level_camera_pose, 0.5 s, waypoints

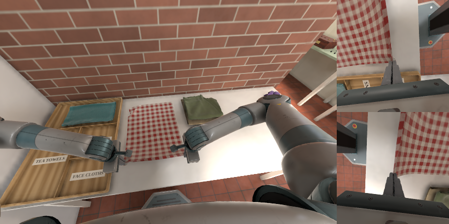R 98 672 242, -2 99 11, -12 -11 99, 2. L -243 670 200, -1 99 11, 13 11 -99, 2. Base. Head -7 51. Camera 1574, 0 78 63, 100 0 0
R525668310498599511488489599002 L439668300499599511513511401002 B500500500 E500500

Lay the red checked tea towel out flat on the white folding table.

R527685296499600508488492599000 L441684285498600508512508401000
